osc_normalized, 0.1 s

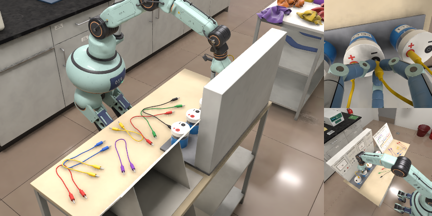R 640 -17 127, 14 15 -98, 69 69 21, 7, tips 0 -12 144, 10 5 144, -10 5 144. Base. Camera 1004 -1303 984, -37 70 -61, 88 48 2

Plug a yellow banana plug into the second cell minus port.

[-0.004, 0.000, -0.007, 0.000, 0.000, 0.000, 0.95, 0.000, 0.000, 0.000, 0.000, 0.000, 0.000, 0.000, 0.000, 0.000, 0.000, 0.000, 0.000]
